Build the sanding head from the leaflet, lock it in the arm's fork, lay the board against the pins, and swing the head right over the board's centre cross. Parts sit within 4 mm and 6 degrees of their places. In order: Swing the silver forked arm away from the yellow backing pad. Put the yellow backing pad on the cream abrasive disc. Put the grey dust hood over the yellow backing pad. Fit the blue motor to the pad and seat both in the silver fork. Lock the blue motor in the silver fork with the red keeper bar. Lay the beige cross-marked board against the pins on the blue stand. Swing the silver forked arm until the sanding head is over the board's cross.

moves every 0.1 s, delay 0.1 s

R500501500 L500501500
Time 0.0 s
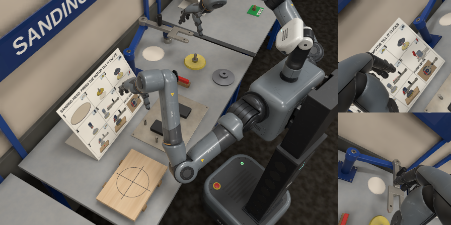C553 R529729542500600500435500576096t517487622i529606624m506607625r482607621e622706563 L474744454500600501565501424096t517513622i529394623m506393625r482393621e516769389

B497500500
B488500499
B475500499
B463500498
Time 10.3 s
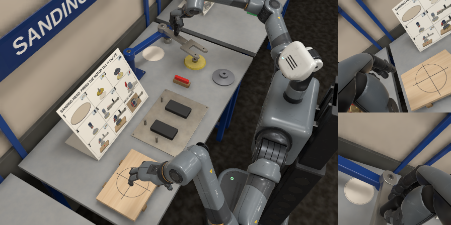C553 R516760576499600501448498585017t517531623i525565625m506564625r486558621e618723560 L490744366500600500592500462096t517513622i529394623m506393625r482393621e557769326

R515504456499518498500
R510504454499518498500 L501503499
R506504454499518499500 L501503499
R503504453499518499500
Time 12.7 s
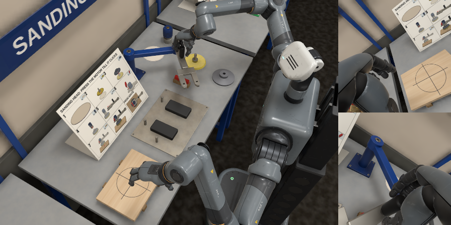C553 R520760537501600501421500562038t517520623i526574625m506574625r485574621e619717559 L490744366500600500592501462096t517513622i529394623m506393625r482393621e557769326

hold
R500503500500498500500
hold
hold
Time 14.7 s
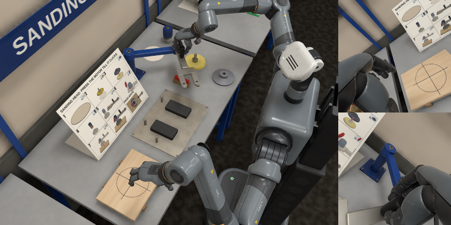C553 R520760538500600501413500550017t516531623i525564624m506565624r486561621e624718560 L490744366499600500592501462096t517513622i529394623m506393625r482393621e557769326

R486502465500514500500
R482503458500517500500i499483494
R478503457500518500500
R475503458500518500500
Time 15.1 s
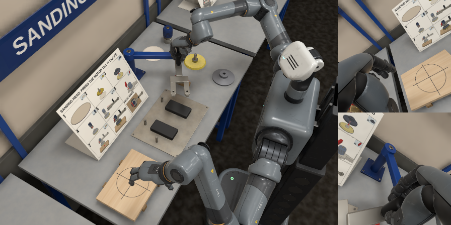C553 R514760523500600500427500568017t516531623i525563624m506564624r486559621e609717557 L490743366499600500592501462096t517513622i529394623m506393625r482393621e557769326

R472503461500518501500
R470503464500518501500
R468503467500518500500
R467503469500517500500
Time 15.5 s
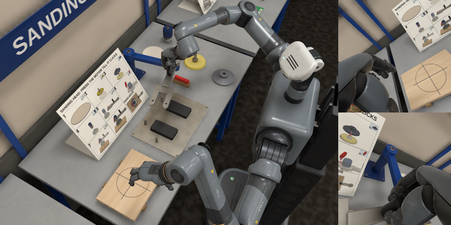C553 R503760507500600500448500585017t516531623i525563624m506564624r486559621e585716546 L490743366499600500592501462096t517513622i529394623m506393625r482393621e557769326

R470503475500515500500e466493461
R477503481500511501500e477490467
R487503490501506501500e489494481
Re497498494
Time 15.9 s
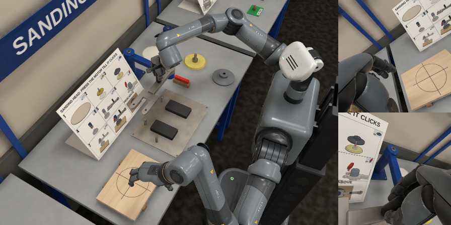C553 R491760497500600500466500594016t517531623i525563625m506565624r486559621e570714530 L490744365500600500592501462096t517513622i529394623m506393625r482393621e557769326

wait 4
R499503500
hold
hold
Rt504522492i499486495m500492497
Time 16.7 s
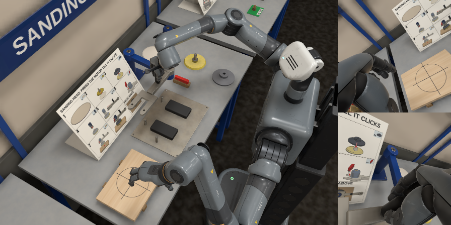C553 R491760497500600501467499594017t517530623i525563625m506565624r486559621e569713528 L490744366499600500592501462096t517513622i529394623m506393625r482393621e557769326

R499504500500500500500t501508498i500495499m500497499
Rt500499500i500501500m500501500r500501500
R499501500t500499500r500502500
R499490500t500499500i500502500m500502500r500503500
R500477501t500501500i500501500m500500499r500501500e505481494
R503468504t500498500i500504500m500503500r500503500e508476495
R506466509500499500500t500490500i501509500m500509500r499509500e513476500
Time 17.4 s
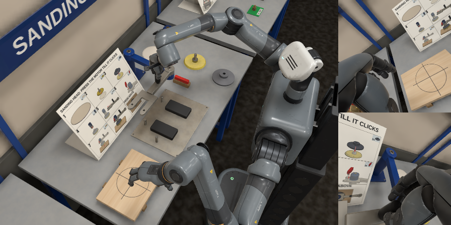C553 R491755497500600501467499594022t517528623i525565625m506567624r486561621e570710527 L490744366500600500592500462096t517513622i529394623m506393625r482393621e557769326

R513479524500496500500t500489500i501509500r499515500e523481515
R520494539500494500500t500492500i501507500
R524502545500493500500t500497500
R525505546500493500500
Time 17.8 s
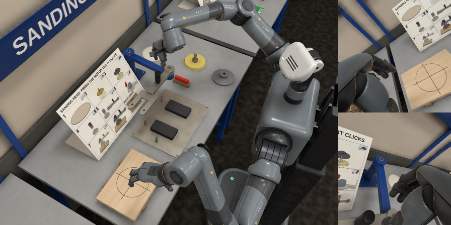C553 R496744507500600501462499592040t517518623i526575625m506575624r485574621e580702533 L490744365500600501592501462096t517513622i529394623m506393625r482393621e557769326

R525505545500494500500
R525505544500494499500
R525505544500493499500
R524506544499493500500
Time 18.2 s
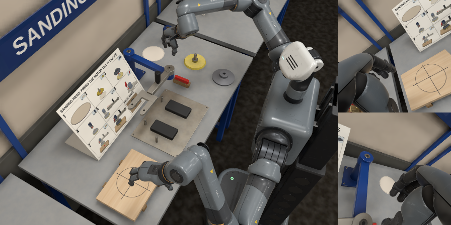C553 R507745527500600501453499588042t517517624i526576625m506576624r485576621e597704548 L490744366500600500592501462096t517513622i529394623m506393625r482393621e557769326

R524506545499493500500
R523506543500494500500
R521505538500495500500
R517504530500496500500
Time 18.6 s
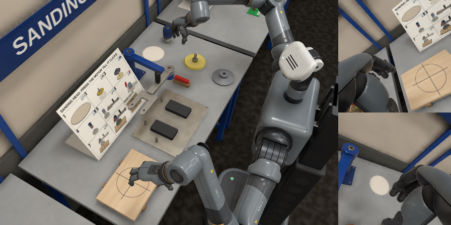C553 R518746546500600500444499583042t517517624i526576625m506576624r485576621e616709556 L490744366500600500592501462096t517513622i529394623m506393625r482393621e557769326

R509504517500497499500
hold
hold
hold
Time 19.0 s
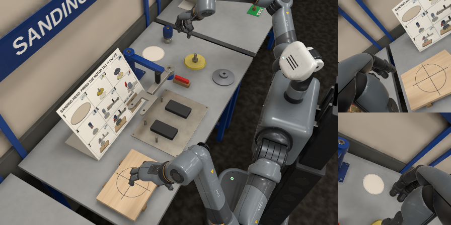C553 R523747555500600500440500580042t517517624i526576625m506576624r485576621e624711557 L490744366499600500592501462096t517513622i529394623m506393625r482393621e557769326

hold
R501503500
hold
Re498510504
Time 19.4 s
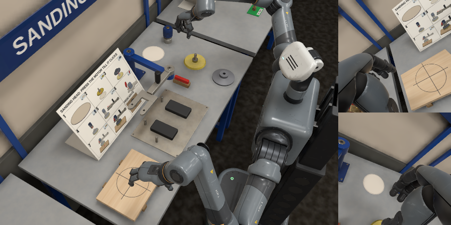C553 R523747554500600500440500580042t517517624i526576625m506576624r485576621e624711557 L490744366500600500592501462096t517513622i529394623m506393625r482393621e557769326

Re496516506
Re496518506
Re495517505
Re495518505
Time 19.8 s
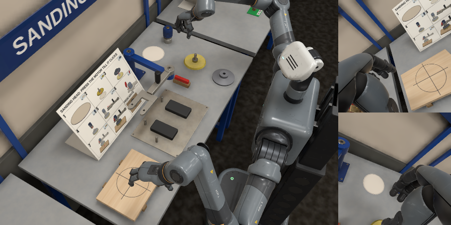C553 R523747554500600500440500580042t517517624i526576625m506576624r485576621e622716559 L490744366500600500592501462096t517513622i529394623m506393625r482393621e557769326

Re494517504
Re493520504
Re492523504
Re490524503
